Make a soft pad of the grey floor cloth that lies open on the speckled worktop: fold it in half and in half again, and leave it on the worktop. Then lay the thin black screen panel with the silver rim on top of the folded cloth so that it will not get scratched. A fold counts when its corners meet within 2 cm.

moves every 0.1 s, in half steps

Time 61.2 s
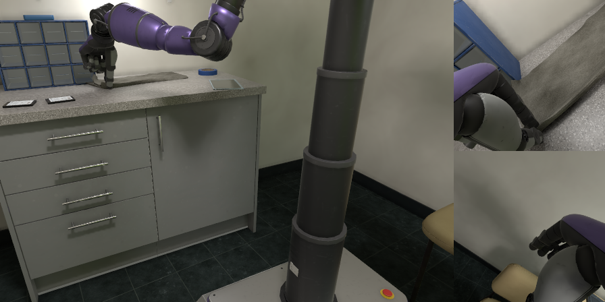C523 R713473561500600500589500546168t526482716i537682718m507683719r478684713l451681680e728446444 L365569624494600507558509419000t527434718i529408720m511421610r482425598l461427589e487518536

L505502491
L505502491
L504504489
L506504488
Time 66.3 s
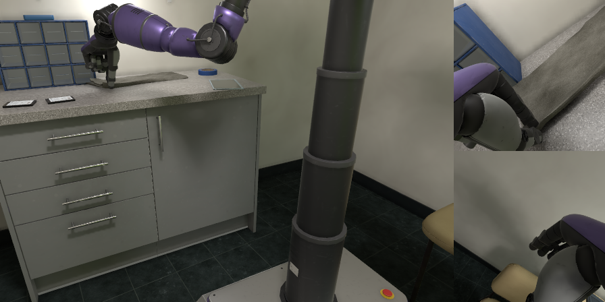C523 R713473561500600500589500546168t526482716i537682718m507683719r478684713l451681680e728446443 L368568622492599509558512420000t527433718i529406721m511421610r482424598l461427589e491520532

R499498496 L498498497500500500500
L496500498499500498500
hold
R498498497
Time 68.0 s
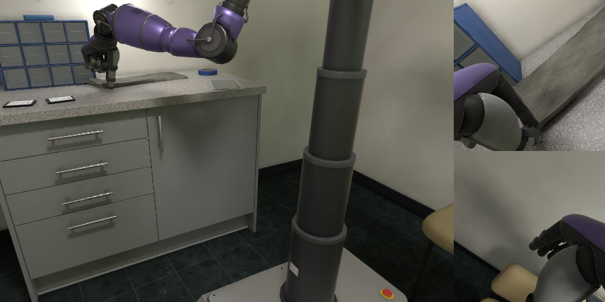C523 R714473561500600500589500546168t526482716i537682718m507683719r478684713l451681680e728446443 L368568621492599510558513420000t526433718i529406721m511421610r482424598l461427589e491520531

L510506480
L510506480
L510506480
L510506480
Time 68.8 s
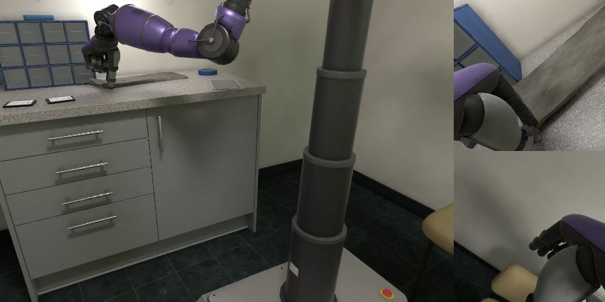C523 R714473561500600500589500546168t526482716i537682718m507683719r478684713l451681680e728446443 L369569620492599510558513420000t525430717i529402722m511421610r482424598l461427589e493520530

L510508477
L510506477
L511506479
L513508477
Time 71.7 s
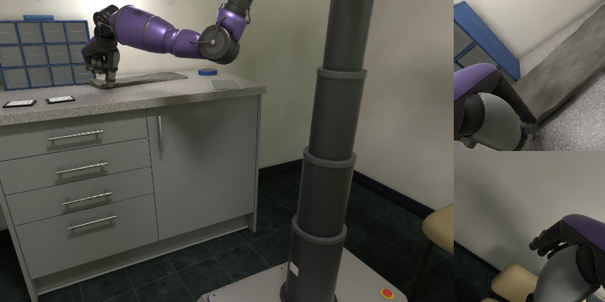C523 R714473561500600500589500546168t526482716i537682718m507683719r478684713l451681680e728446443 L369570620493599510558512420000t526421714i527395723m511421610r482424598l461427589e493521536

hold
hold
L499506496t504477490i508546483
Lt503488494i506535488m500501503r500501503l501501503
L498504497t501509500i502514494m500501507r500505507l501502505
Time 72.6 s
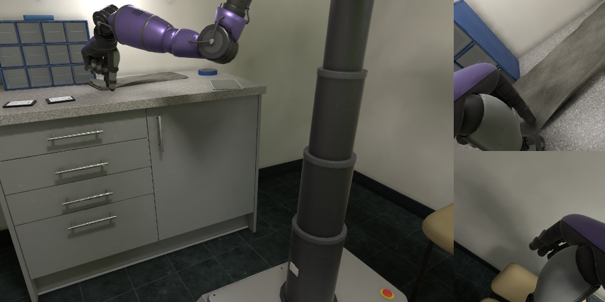C523 R714473561500600500589500546168t526482716i537682718m507683719r478684713l451681680e728446443 L369570620493599508558511420014t526446718i527390719m511423624r482429610l462430599e492521536

L497498500m499500504
L498484497m500500504r500500504e516508508
L494466492500496500500t500498500i499501500m500500503r500501503l501500502
L487452493503488500500i500504500l501501502
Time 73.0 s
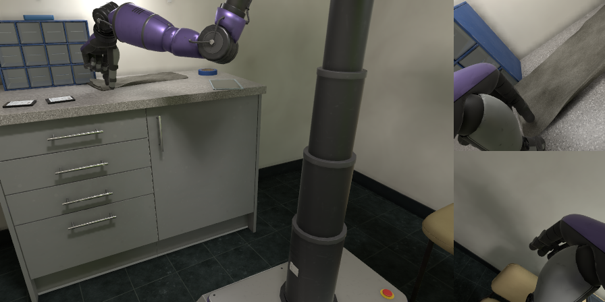C523 R714473561500600500589500546168t526482716i537682718m507683719r478684713l451681680e728446443 L368566620493599508560511420017t526448718i527386719m511424628r482429615l462431603e493521537

L479448496506480498500
L472462504508472497500
L470476510506468498500e529514554
L470484513506468498500i500501500m499500500e535514561
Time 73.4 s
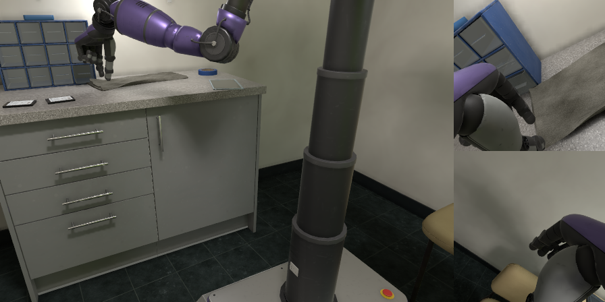C523 R714473561500600500589500546168t526482716i537682718m507683719r478684713l451681680e728446443 L364557621493599513575514435014t526446718i527389719m511424630r483430616l463432604e494522543

L471484515506468501500
L470486513506468501500
L470486513506468501500i500501500
L470490513506468501500i501501500m499500501
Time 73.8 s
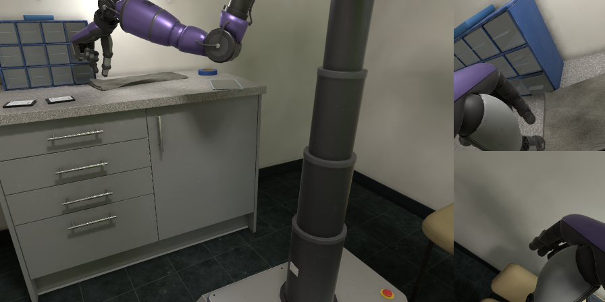C523 R714473561500600500589500546168t526482716i537682718m507683719r478684713l451681680e728446443 L358554624491598518589516456014t526446718i527390719m510424629r483430616l463432604e496523555

L470492513506468501500t500495500i501503500
L473496514507468499500i501504500m498500500e530506555
L471498512509468498500i501504500e523504533
L471504512509468498500t500497499i501502499r500500499e519504521
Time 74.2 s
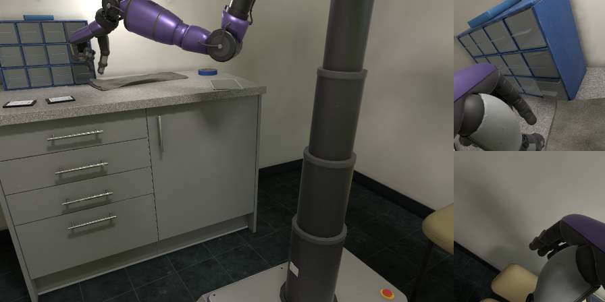C523 R714473561500600500589500546168t526482716i537682718m507683719r478684713l451681680e728446443 L352553627489597522597515481007t526442718i529393720m509424630r483430616l463432604e497522565

L470504513512470499500t501491498i502507498m499500496r500499496l501499497e516502518
L471508515512470499500t500498499i501501499m499500500r500500499l501500500e515502519
L471508515513470497500t500495498i501504499m499500497r500499497l500500498e512502519
L473508514513470497500t501492498i502508498m499500494r500500495l500499496e510502520
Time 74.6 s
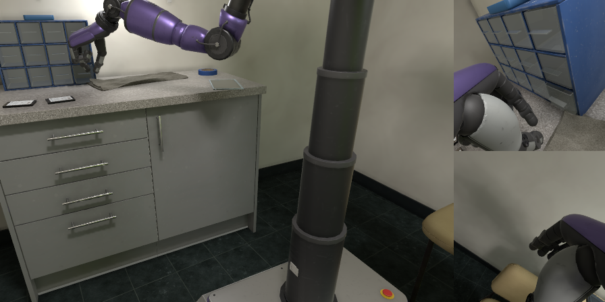C523 R714473561500600500589500546168t526481716i537682718m507683719r478684713l451681680e728446443 L346554630487595528599513502000t527437716i531398718m508424628r483430614l463431603e495521568

L471510512513470497500t501488497i502511497m499500494l501499496e508500519
L469510516512470496500m499500494r500500495l502499496e506498521
L469514519512470496500t499512503i501489504m498500504r500500504l501502505e502496522
L468520524512472496500m498501505r500499506l500502505e499494521
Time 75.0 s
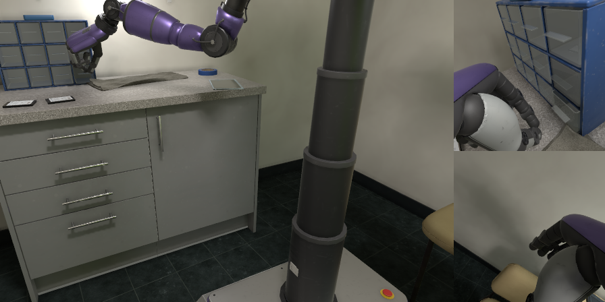C523 R714473561500600500589500546168t526482716i537682718m507683719r478684713l451681680e728446443 L339556634483592536595506530000t527430715i534404717m506424622r483430609l463431599e492519572

L469526529512474496500e496492521
L472526529510478497500m499500503r500500503l500499502e494494512
L478524524507484499500i500499500m499500503e495498504
L487514513503492500500e506502501
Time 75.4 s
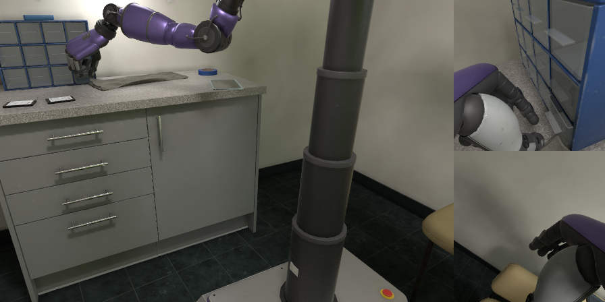C523 R714473561500600500589500546168t526482716i537682718m507683719r478684713l451681680e728446443 L334561641479589541589500546006t527441718i534395720m505424629r483430616l463432604e486516573

Li501500500m499500501e514506502
Lm498500501
L497500500
Li501499500
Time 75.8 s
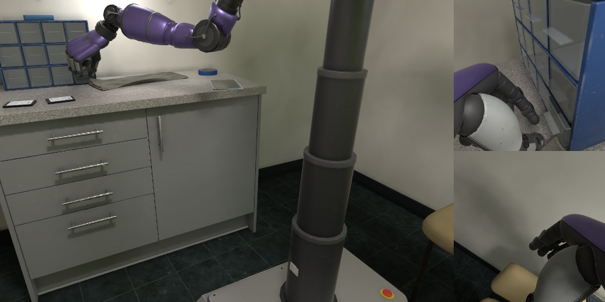C523 R714473561500600500589500546168t526482716i537682718m507683719r478684713l451681680e728446443 L333562641479589541589500546005t527441718i536396720m504424630r483430616l463431604e485515573

Lm499500500
Li501499500m498500500
L496500501i501499500
hold
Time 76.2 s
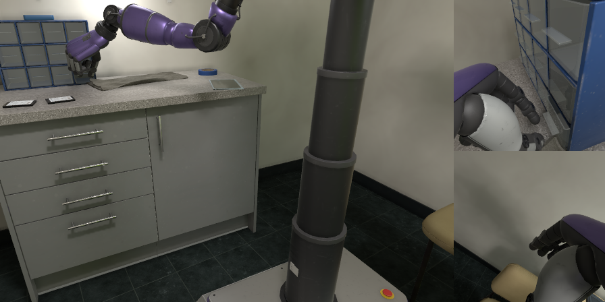C523 R714473561500600500589500546168t526482716i537682718m507683719r478684713l451681680e728446443 L333562642479589541589500546005t527441718i538396719m502424630r483430616l463431604e485515573

hold
Lr499500500
hold
L500500500
L502500503
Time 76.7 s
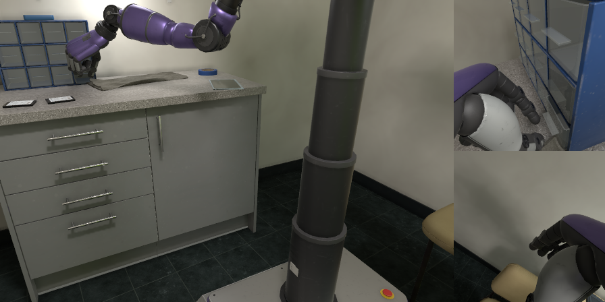C523 R714473561500600500589500546168t526482716i537682718m507683719r478684713l451681680e728446443 L333562642479589541589500546005t527441718i538396719m502424630r482430616l462431605e485515573

L503500508
L503500508
L503500508
L503500508
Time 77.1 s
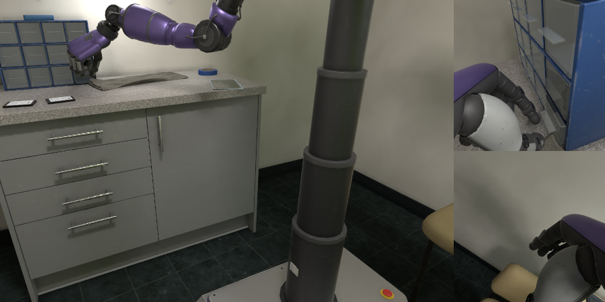C523 R714473561500600500589500546168t526482716i537682718m507683719r478684713l451681680e728446443 L334561643479589541589500546005t527441718i538396719m502424630r482430616l462431605e486515574

L502500509
L498502507r499500499
L495502506
L495502506
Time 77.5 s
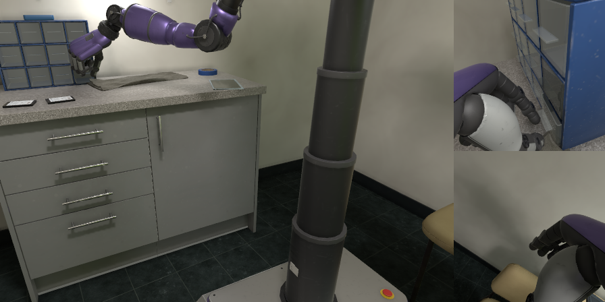C523 R714473561500600500589500546168t526482716i537682718m507683719r478684713l451681680e728446443 L335561645479589540589500546005t527441718i538396719m502424630r481430616l462431605e486515575

L495502506i498498501
L493502508i497498501
L492502509i496498501
L492502509i495497500
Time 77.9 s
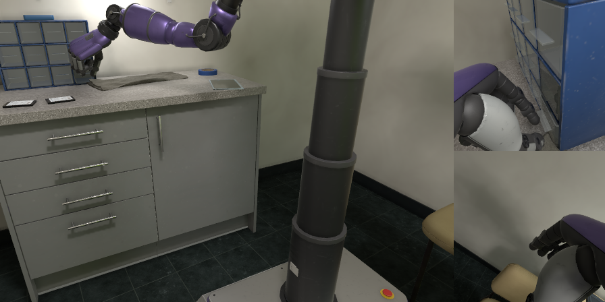C523 R714473561500600500589500546168t526482716i537682718m507683719r478684713l451681680e728446443 L334561646479589541589500546005t527441718i536397720m502424630r481430616l462431604e485514576

L493502508i495497500
L495502509i495497500
L493502511i494496501
L493502511i494496501
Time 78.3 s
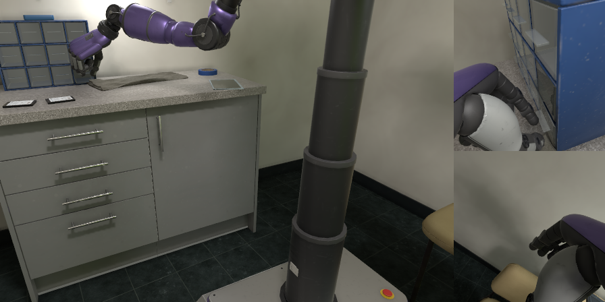C523 R714473561500600500589500546168t526482716i537682718m507683719r478684713l451681680e728446443 L333561648479589541589500546005t527441718i534396719m503425629r481430616l462431604e484514577

L492504509
L492504509
L490504510i495496501
L490504513i495495501
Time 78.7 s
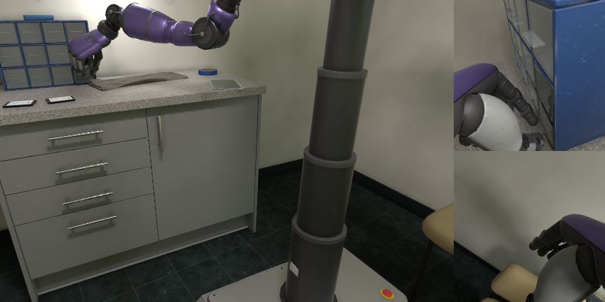C523 R714473561500600500589500546168t526482716i537682718m507683719r478684713l451681680e728446443 L333561649478589540588500547004t527441718i532397719m503426628r481430616l462431604e484513578

R497498500 L497502500500500500500
Li495493501m498498502
hold
Li495494501
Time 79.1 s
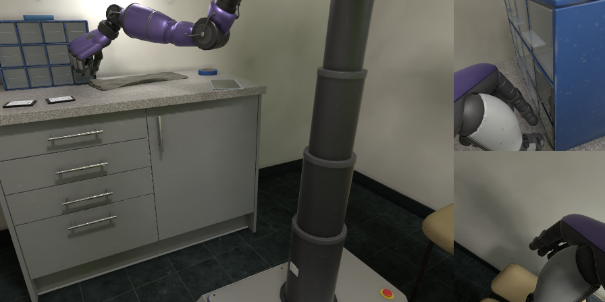C523 R714473561500600500589500546168t526482716i537682718m507683719r478684713l451681680e728446443 L333561648478589540588500547004t527441718i532396720m503426628r481430616l462431604e484513578

hold
R494498499 Li495494501
L496504501t499501500i494493501
L503500490500502500500t499505500i493488500
L510496474500504500500t500505500i493487500
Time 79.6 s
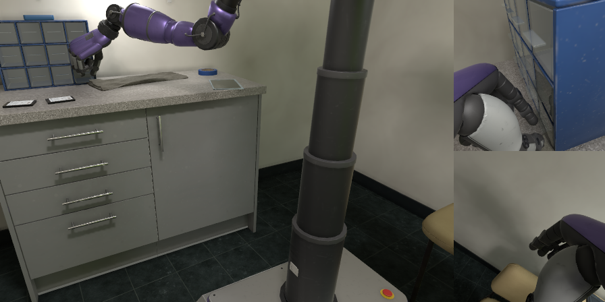C523 R714473561500600500589500546168t526482716i537682718m507683719r478684713l451681680e728446443 L333561648478589540588501547007t526443718i532394720m504425629r481430616l462431604e485514577

L516490465497508500500i496489500
L522480463494514502500i503496500
L520476467491516502500i505498500
L518480474493516501500
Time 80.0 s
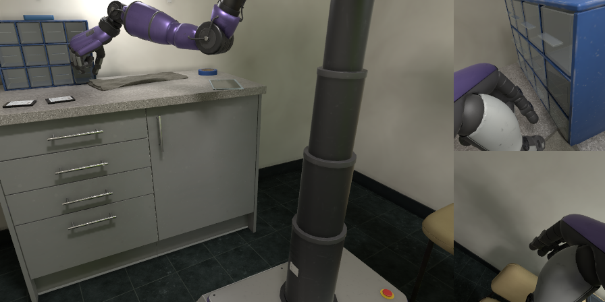C523 R714473561500600500589500546168t526482716i537682718m507683719r478684713l451681680e728446443 L338557640479590538592505539012t526446718i536392719m503423631r481430616l462431604e488518569

L509488485494514499500
hold
hold
hold
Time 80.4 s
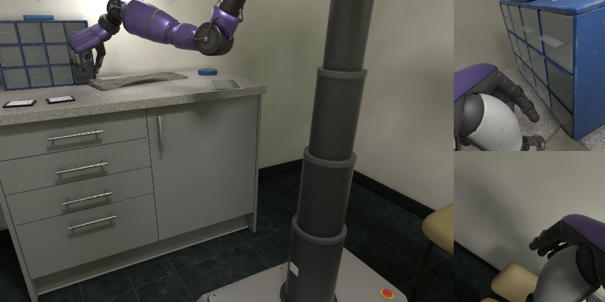C523 R714473561500600500589500546168t526482716i537682718m507683719r478684713l451681680e728446443 L340555639481591536594506534013t526446718i538391719m502424630r481430616l462431604e488518565

L499500498
hold
L498500497
L499500496
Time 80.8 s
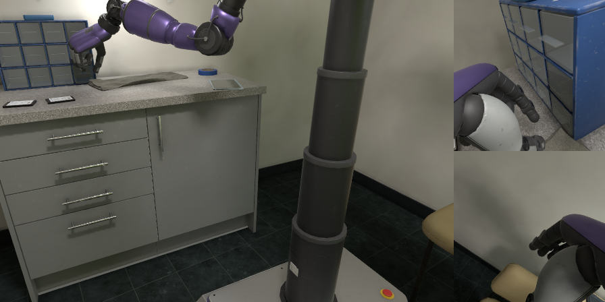C523 R714473561500600500589500546168t526482716i537682718m507683719r478684713l451681680e728446443 L340555638482591536594506534013t526446718i538391719m502424630r481430616l462431604e488518565

hold
L499500498
hold
Lr501500500
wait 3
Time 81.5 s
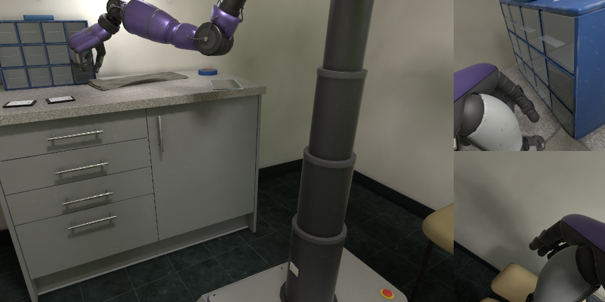C523 R714473561500600500589500546168t526482716i537682718m507683719r478684713l451681680e728446443 L340555638482591536594506533013t526446718i538391719m502424630r482430616l462431604e488518565

hold
hold
hold
hold
hold
hold
hold
hold
Lr499500500
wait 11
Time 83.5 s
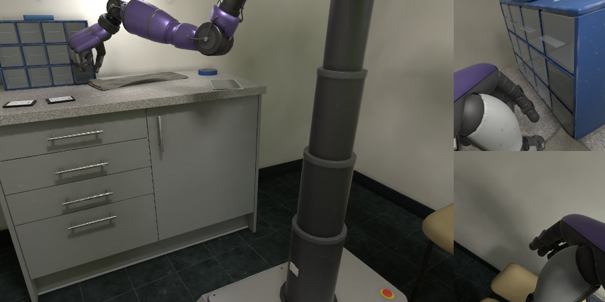C523 R714473561500600500589500546168t526482716i537682718m507683719r478684713l451681680e728446443 L340555638482591536594506533013t526446718i538391719m502424630r481430616l462431604e488518565

L518496504496506501500t500509500i499491500
L543490510491514502500t500517500i499483500
L565484515488520504500i498484500r501500500
L576482520485524504500
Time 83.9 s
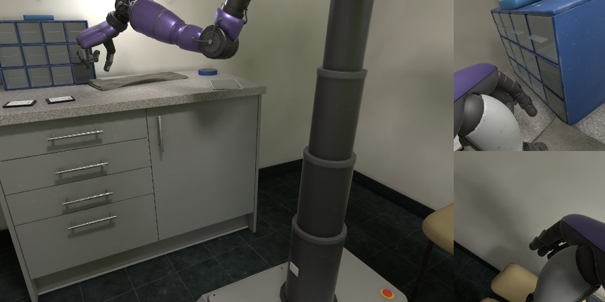C523 R714473561500600500589500546168t526482716i537682718m507683719r478684713l451681680e728446443 L351552640482593531597511522037t526462718i537374719m502424630r482430616l462431604e492521561

L584482521481528502500
L587484524483530501500i499500500
L586486529484532499500
L587488534485532497500r499500500
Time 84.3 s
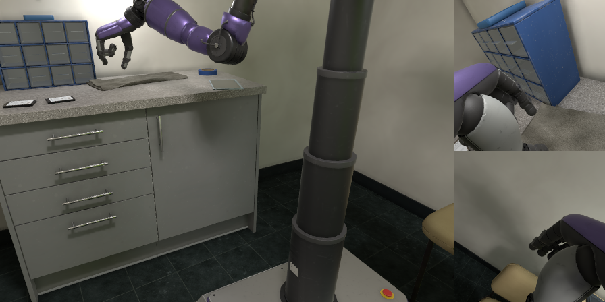C523 R714473561500600500589500546168t526482716i537682718m507683719r478684713l451681680e728446443 L371549645483596521598517500039t527463718i537372720m502424630r482430616l462431604e500524553

L585490541488534494500
L584492546489536493500e506502475
L581496546491534495500m500499500e503500478
L582494548491534495500
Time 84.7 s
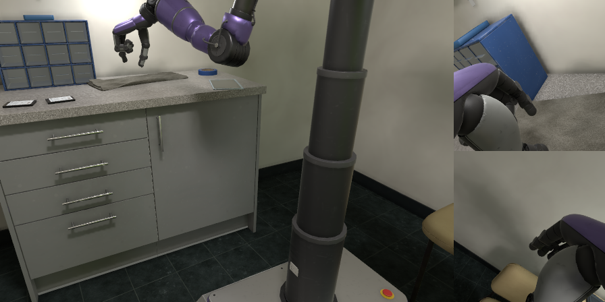C523 R714473561500600500589500546168t526481716i537682718m507683719r478684713l451681680e728446443 L390547655487598515595516475039t527463718i537372720m502424630r481430616l462431604e501525546

L585494548491534495500
L585494551491534495500
L583500555491534495500
L578506561494530495500
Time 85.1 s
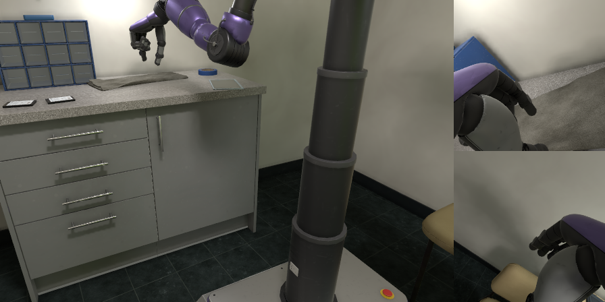C523 R714473561500600500589500546168t526482716i537682718m507683719r478684713l451681680e728446443 L407547665490599510587514453039t526463718i537372720m502424629r481430616l462431604e501524544

L574512569495526494500
L572518573496524495500
L570520575499524496500
L568520574499522496500
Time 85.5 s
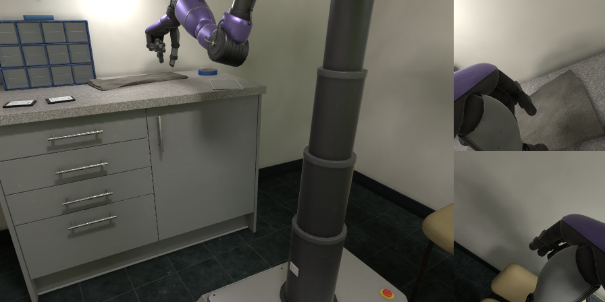C523 R714473561500600500589500546168t526482716i537682718m507683719r478684713l451681680e728446443 L426551682493600506576510436039t526463718i537372720m502424629r481430616l462431604e501524550

L564518572500522497500
L559516566500520497500r499500500
L548514552500514497500
L533508535502510499500
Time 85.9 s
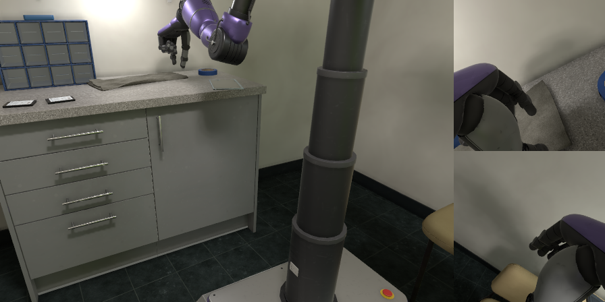C523 R714473561500600500589500546168t526482716i537682718m507683719r478684713l451681680e728446443 L438555696494600504568507427039t527463718i537372720m502424629r481430616l462431604e501524558

L516504518503506498500
hold
hold
hold
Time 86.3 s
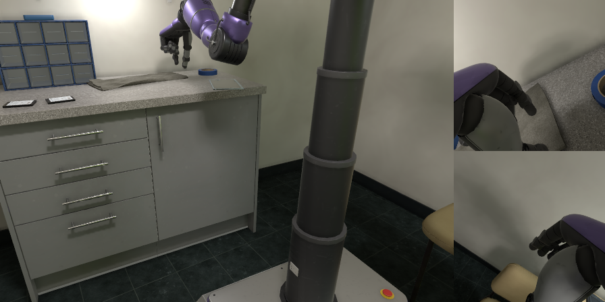C523 R714473561500600500589500546168t526481716i537682718m507683719r478684713l451681680e728446443 L439555697495600505567508426039t527463718i537372720m502424629r480430616l462431604e501524558

Lm500500501
hold
hold
L497500500
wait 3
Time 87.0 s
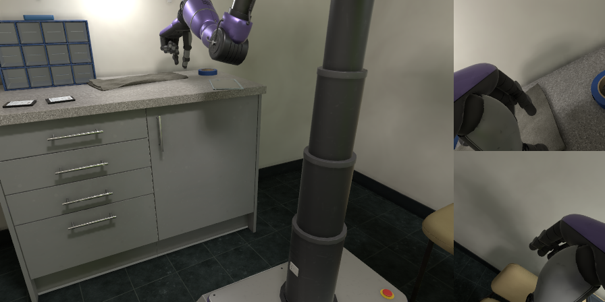C523 R714473561500600500589500546168t526482716i537682718m507683719r478684713l451681680e728446443 L439555697495600506567508426039t527463718i537372720m502424630r480430616l462431604e501524558

L499518496501502502500i497499500m502499500
L501538494502502503500
L499554493505500504500i497499500
L501556494505500504500
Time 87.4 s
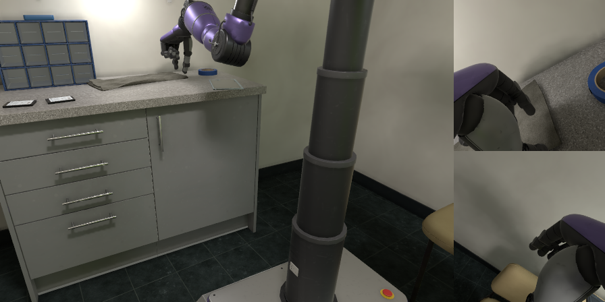C523 R714473561500600500589500546168t526482716i537682718m507683719r478684713l451681680e728446443 L439564697493599508566510425040t527463718i534369720m504424629r481430616l462431604e503525555

L501550494m501500501
L499534496t500495500i499496500
L499518496t500492500
L501506494t500492500
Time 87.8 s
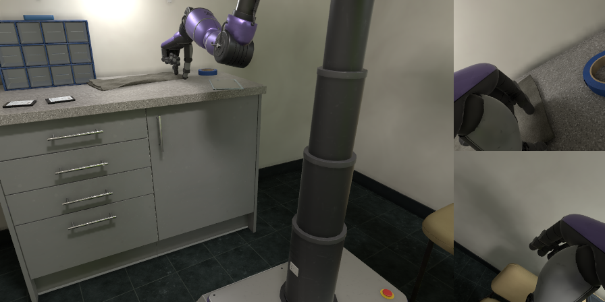C523 R714473561500600500589500546168t526482716i537682718m507683719r478684713l451681680e728446443 L440569696493599508566511425038t527459718i534366720m505424630r481430616l462431604e506526552

L502502493t500493500i499497500
L504500495t500494500i499497500
L504500495t500495500i499497500m501500500
L502500493t499495500i499498500
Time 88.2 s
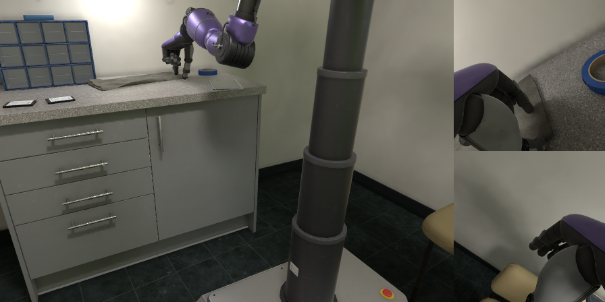C523 R714473561500600500589500546168t526482716i537682718m507683719r478684713l451681680e728446443 L441569695492599509566512426031t527450718i533362720m506424630r481430616l462431604e507526551

L502500493t499496500i498498500m502500500
L502500493t500496500i498498500
L502498496t500496500i497498500m502499500
L502498496
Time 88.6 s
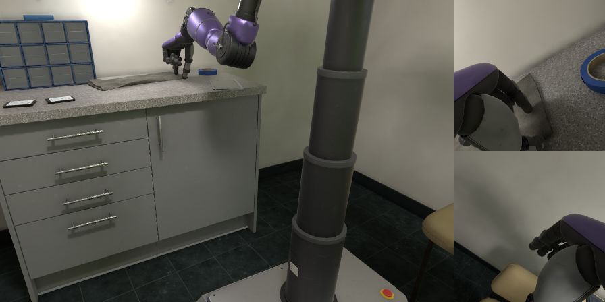C523 R714473561500600500589500546168t526482716i537682718m507683719r478684713l451681680e728446443 L442569694492599509566512426027t526445718i530360720m508424630r481430616l462431604e507526550

L502498493t500497500i498499500m502500500
L502500493t500497500
L502500496i499500500
L502500496t500498500i499500500m501500500
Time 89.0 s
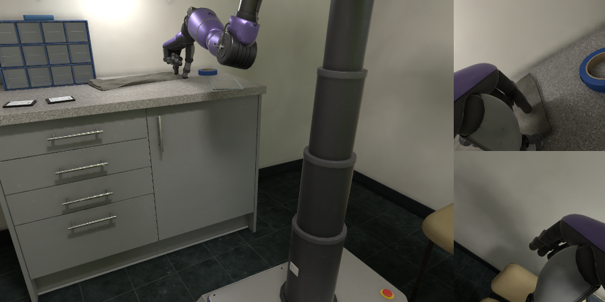C523 R714473561500600500589500546168t526482716i537682718m507683719r478684713l451681680e728446443 L442569693492599509566512426024t526442717i528360720m509424630r481430616l462431604e508527549

L502500493t500498500
L502498493i499500500
L502498493t500498500
L502500496
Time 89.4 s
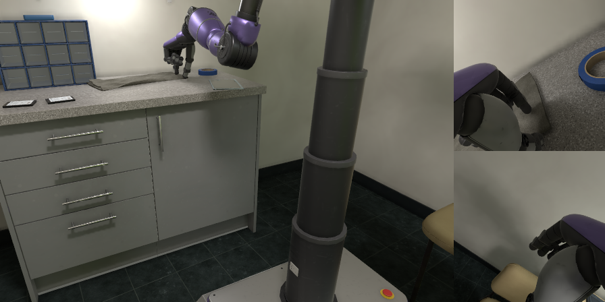C523 R714473561500600500589500546168t526482716i537682718m507683719r478684713l451681680e728446443 L443569692492599509566512426022t526440717i527359720m510424630r481430616l462431604e509527548

L502500496
L502500493t500499500
L501500494t500499500
Lt500499500
